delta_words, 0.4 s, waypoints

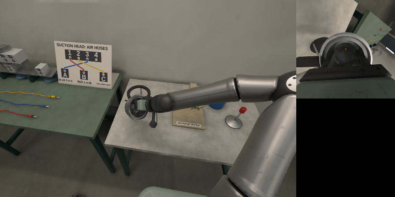R -64 570 466, -62 66 42, -78 -51 -36, 68. Base. Camera 1506, 0 73 68, 100 0 0

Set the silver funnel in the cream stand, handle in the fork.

R right 19 up 37 away 7 tipnear 7 cw 7 tipleft 1 open 11 B500499500
